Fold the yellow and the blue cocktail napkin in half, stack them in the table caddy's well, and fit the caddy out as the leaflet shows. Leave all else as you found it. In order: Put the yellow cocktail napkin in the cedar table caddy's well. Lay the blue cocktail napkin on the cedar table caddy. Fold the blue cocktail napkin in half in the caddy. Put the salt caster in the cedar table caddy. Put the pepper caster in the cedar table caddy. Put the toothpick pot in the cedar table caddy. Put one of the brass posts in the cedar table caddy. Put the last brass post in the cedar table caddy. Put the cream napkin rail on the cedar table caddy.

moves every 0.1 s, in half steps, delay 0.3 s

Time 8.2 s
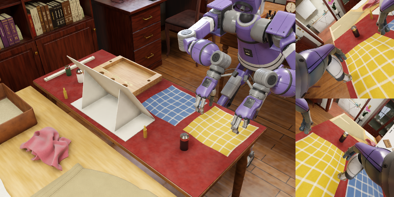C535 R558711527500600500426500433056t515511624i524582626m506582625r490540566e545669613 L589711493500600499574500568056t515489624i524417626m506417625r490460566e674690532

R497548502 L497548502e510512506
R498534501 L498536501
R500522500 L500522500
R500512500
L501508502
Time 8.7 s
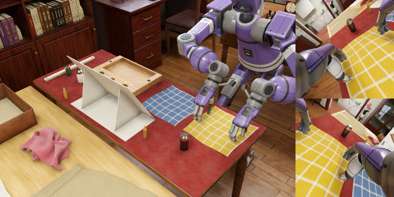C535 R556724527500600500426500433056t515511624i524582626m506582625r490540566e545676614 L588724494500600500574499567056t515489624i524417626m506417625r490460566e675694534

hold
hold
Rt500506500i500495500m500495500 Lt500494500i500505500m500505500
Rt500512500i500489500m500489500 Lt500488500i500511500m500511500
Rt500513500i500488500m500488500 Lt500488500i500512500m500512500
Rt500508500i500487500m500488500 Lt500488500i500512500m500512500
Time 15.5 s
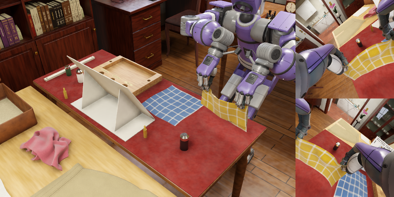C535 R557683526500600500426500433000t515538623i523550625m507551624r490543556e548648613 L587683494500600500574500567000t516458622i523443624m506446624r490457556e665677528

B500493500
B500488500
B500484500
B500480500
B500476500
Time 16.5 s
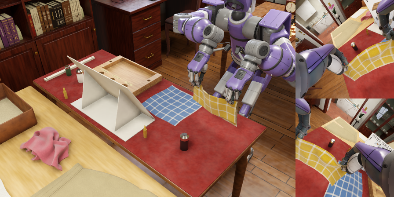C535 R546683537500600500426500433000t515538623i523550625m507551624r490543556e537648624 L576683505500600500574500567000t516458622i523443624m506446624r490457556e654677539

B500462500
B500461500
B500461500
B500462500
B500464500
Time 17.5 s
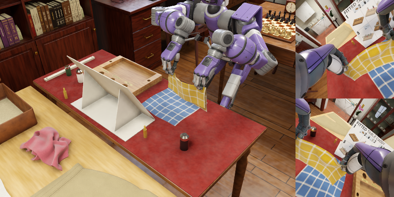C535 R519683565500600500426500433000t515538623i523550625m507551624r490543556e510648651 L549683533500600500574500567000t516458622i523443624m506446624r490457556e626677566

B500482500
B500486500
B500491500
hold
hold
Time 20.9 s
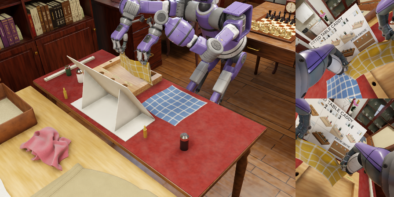C535 R456680619500600500428500430000t515538623i523550625m507551624r490543556e471654710 L487681588500600501572500570000t516458622i523443624m506446624r490457556e568667591

R440504551 L441504553
R457516537 L458516536499500503500
R474530520 L477532520e489504513
R489552504501498502500 L490554506e506512494
R498566501 L498564501e509524488
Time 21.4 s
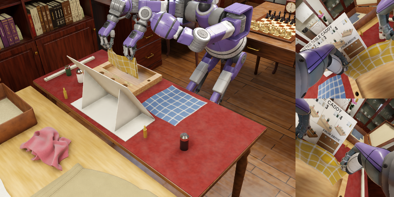C535 R439681633501600500429500430000t515538623i523550625m507551624r490543556e470657721 L470681603501600500571499570000t516458622i523443624m506446624r490457556e555662603

R512568514500500500500 L513564511
R528550528 L527550526
R536538535 L534540536
R534536531 L532538532
R526542524 L527542526
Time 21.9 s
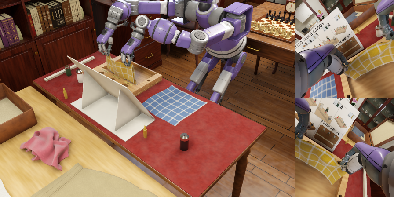C535 R438695636500600500429500429000t515538623i523550625m507551624r490543556e470662728 L470695606500600500571500570000t516458622i523443624m506446624r490457556e558669600

R520546523 L522548522
R524546525 L525544523
R529540530 L531540526e513520490
R531538533 L533536529e514520492
R531538533 L533536529e513524495
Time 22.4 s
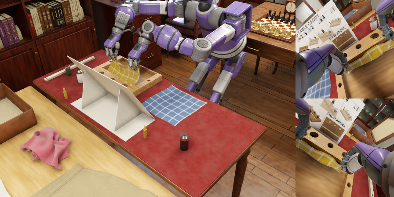C535 R445706644500600500429500429000t515538623i523550625m507551624r490543556e472667737 L477707613499600500571500570000t516458622i523443624m506446624r490457556e562678598

R526540529 L528540525
R517540520 L522542517
R506534510 L509536508
R501530502 L503528501
R497518499 L499518498
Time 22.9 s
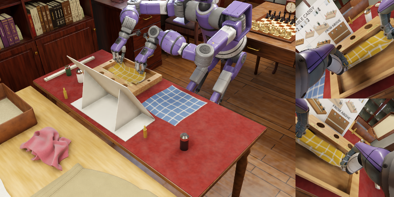C535 R453717652500600500429500429000t515538623i523550625m507551624r490543556e474669745 L485717620499600500571500570000t516458622i523443624m506446624r490457556e566684596

hold
hold
hold
Ri499496499m499498499
Rt500501499i500501500m499502500r500499502 Lt500502500i500498500m500498500r500501502
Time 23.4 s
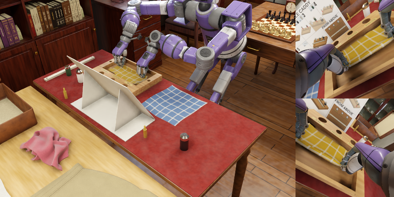C535 R453721652500600500429500429000t515538623i523550625m507551624r490543556e474670746 L486722621500600500571500570000t516458622i523443624m506446624r490457556e566686596

Rt500494501i501510501m500510501r500498506 Lt499510502i501493501m500492501r500501505
Rt500489501i501518501m500515501r500499507 Lt499515502i501490501m500488501r500503507
Rt500489501m500514501r500499506 Lt499514502m500489501r500502508
Ri500509500r500499505
Rm500503500
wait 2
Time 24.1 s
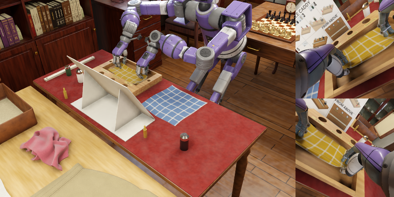C535 R453722652500600500429500429024t515528624i524567626m506567625r490540564e474671746 L486722621500600500571500570025t515473624i524433625m506433625r490460565e566686596

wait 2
R500496500 L500496500
R500492500 L500490500
R500488500 L500488500
R500488500 L500488500
R500488500 L500488500
R500490500 L500490500
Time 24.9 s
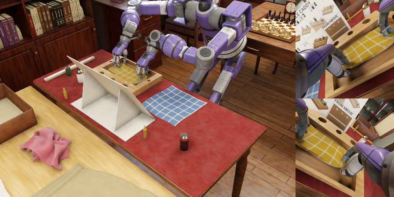C535 R453720652500600500429500429025t515527624i524567626m506567625r490540566e474670746 L486720621500600500571500570026t515474625i524433625m506432625r490460566e566686596

R500494500 L500494500
hold
hold
hold
R500488500t500494500i500505499m500505500 L500488500t500505500i500495500m500495500
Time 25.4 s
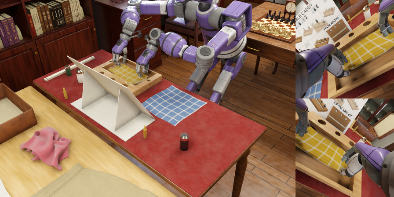C535 R453718652500600500429500429025t515527624i524567626m506567625r490540566e474670746 L486718621499600500571500570026t515474625i524433625m506432625r490460566e566685596

R502470499t500489500i500511499m500511500 L500472500t500510500i500490500m500490500
R503444498t500486500i500514500m500514500 L502444496t500514500i500486500m500486500e493458492
R507430492 L506428490e498436485
R522440466 L524438465e521446469
R542462441e483484438 L541464439e548474456
R556488421500502500500e482492420 L555490420e569498448
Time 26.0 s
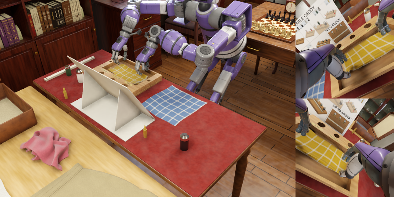C535 R453710652500600500429500429049t515515624i524579625m506580625r490540566e474667745 L486710620499600500571500570049t515485625i524421626m507421625r490460566e565677594

R563500413e484496405 L561502409500502500500e584508449
R566510411 L562508408e589510453
R565510409500502500500 L562510408e590506459
R567510408 L563510406e593504465
R567510408 L563510406500502500500e589510474
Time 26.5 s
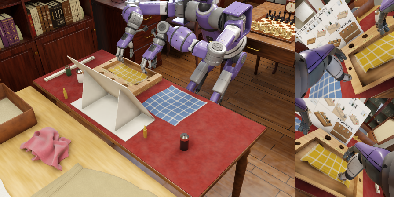C535 R466704635500600500429500430055t515512624i524582626m506582625r490540566e470665724 L499704602499600500572500570056t514488625i524418625m507418625r490460566e583675582

R565510409 L564510407e588514481
R565508409 L564508407
R566508411500502500500 L564508407499502498500
R566510411 L563510406
R564510412498502501500 L561508409
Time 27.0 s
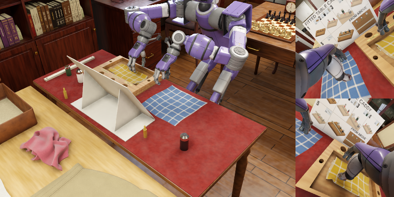C535 R483706611500600500428500431055t515512624i524582626m506582625r490540566e474666696 L515707578499600500572500569056t514488625i524418625m507418625r490460566e607677576

R563508413 L562508411
R562508416 L560508412500502500500e559490503
R555506424 L553508421e550488503
R541506444498502501500 L540506442
R526504464 L526504464
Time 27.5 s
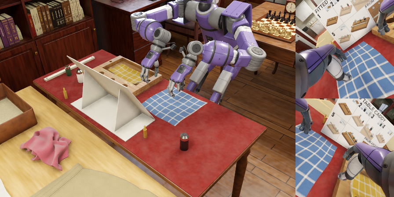C535 R500709588500600500427500432055t515512624i524582626m506582625r490540566e487666671 L532709554500600500573500568056t515488625i524418625m507418625r490460566e625677575

R510500485 L510502485
L502500496
hold
hold
R500512500 L500510500
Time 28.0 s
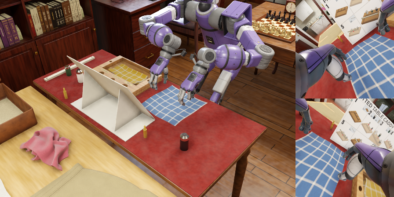C535 R508710577500600500426500433055t515512624i524582626m506582625r490540566e495666663 L539710543500600500574500567056t515488625i524418625m507418625r490460566e630676576

R500524500500498500500 L497524499
R497544499 L497544499500498500500
R496558498500496500500 L497558499
R496558498 L498558501500498500500
R497548499 L499548498
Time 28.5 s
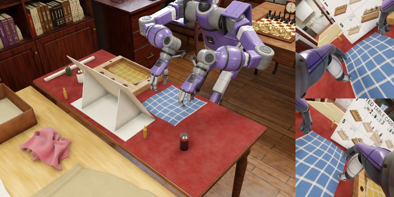C535 R508715577500600500427499432055t515512624i524582626m506582625r490540566e494668663 L539715543500600500573500568056t515488625i524418625m507418625r490460566e630678576

R500536500 L500534500
R500526500 L500524500
L498512501
R500506500
Rt500500501 Lt501500500
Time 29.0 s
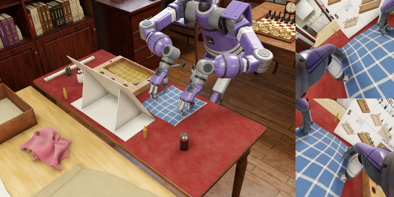C535 R507726577499600500428499431055t515511624i524582626m506582625r490540566e495674664 L539725543500600500573500569056t514489625i524418625m506418625r490460566e630682577

hold
Rt500504501i500497500m500498501 Lt501496500i500503500m500503500
Rt500509500i500491500m500492500 Lt501490500i500508500m500508500
Rt500511500i500488500m500488500 Lt501488500i500512500m500512500
Rt500502500i500488500m500488500 Lt501488500i500512500m500512500
Rt501499500i500494500m500488500 L500508500t501488500i500512500m500510500
R497508499500500500500i500495500m500495500 Lt501488499i500507499m500505500
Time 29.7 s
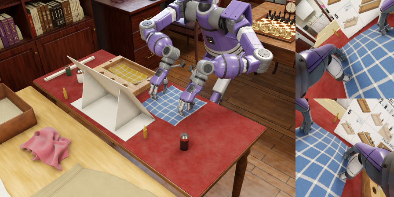C535 R507725577500600500428499431050t515513625i524576626m506580626r490540566e495674664 L539725543500600499573501569051t514487625i524421626m506422625r490460566e630682577

Rt501501499i500499499m500499499 Lt501494499i499506499
Rt501513498i499494498m500495498r500500499 Lt501484496i498513497m500508497r500500498
Rt502525496i498489497m499489496r500500497 L500508500500500500500t503474492i498514496m499513495r500500497
Rt503532493i498486496m499486495 Lt503472491i499514496m499513495
Rt503529493i499489497m500489496r500500497 Li499509498m500508498r500500497
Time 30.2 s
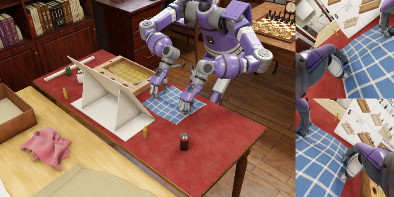C535 R507726577500600499428499431041t515512624i524566625m506570625r490540566e495674664 L539725543500600500573500569029t515477625i524432625m506434625r490460566e630682577

Rt502518494i499491498m500491498r500500497 Lt500497500i500504500r500500497
Rt500507498i499493499 Lt499502501i500502500m500501501
Rt500502500i499494499m500497501r500500497 Lt499504502i500501501m500500502r500499497
Rt500498502i500495500m500500502r500501497 Lt499504502
Rt499496503i500496501m500500503 Lt499505502i500500501m500499502r500499497
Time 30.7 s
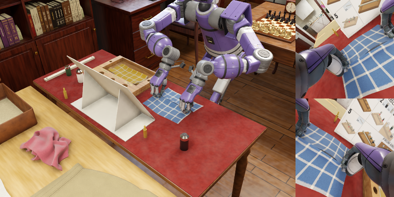C535 R507726577500600500428500431000t517541619i522553622m506553620r490540562e495674664 L538726543500600500573501569000t517458620i523444623m506446622r490460561e630682577

Rt499494503i500497501m500501502r500501497 Lt499504502i501499501r500499499
R501502502m500500501r500501498 L502502499t499504502r500499501
R503502501t500497501i500498500m500499501r500501499 L502500499m500498501r500500502
Rt500498501r500501502 L500500500m500499501r500501503
Rt500498501m500500501r500500503 Lr500501503
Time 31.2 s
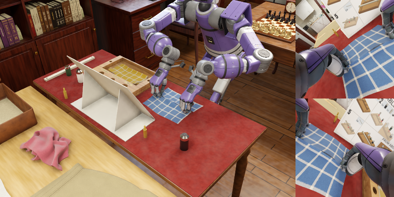C535 R507726577500600499427499431000t516536622i523551625m506552623r490541557e495674664 L538726543499600499573501569003t516464623i523445624m506447623r490458558e630682577

Ri501499500r500499504 Lr500501503
Rt500499501r500499503
Rt500501500i500498500m500499500r500499503 Lt500499500i500501500m500501500r500500502
R503502501t500506499i499496499m500497499r500500501 L500500500t500496499i500503500m500503500r500499500
Rt500507498i499495498m500496499r500501498 Lt500494498m500503499r500500497
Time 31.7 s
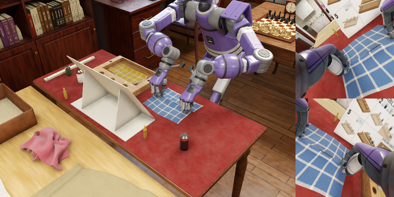C535 R507726577500600499427499431003t515533624i523550625m506552624r490541560e495674664 L539726543500600500573500569005t515465624i523444625m506446624r490459562e630682577

R502500499 Li499503499m500503499r500500497
R500500500t500505499m500497500r500501497 L500500500t500496499i499503499m500503499r500500497
Rr500501497 Lr500499497
Rm500498499
Rt501506499i499496499m500498499r500501498 Lt500496499r500499498
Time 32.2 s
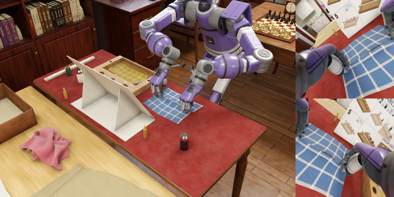C535 R507726577500600500428500431000t515536623i524548625m506549624r490542560e495674664 L539725543500600500573500569000t515462623i523447625m506447624r490459560e630682577

R500500500 L500500500m500503499r500499498
R500494500i498495498m500497499r500500499 L500494500
R502484499t501507498m500496499 L500486500r500499499
R502470499 L498470501
R502458496 L498458504
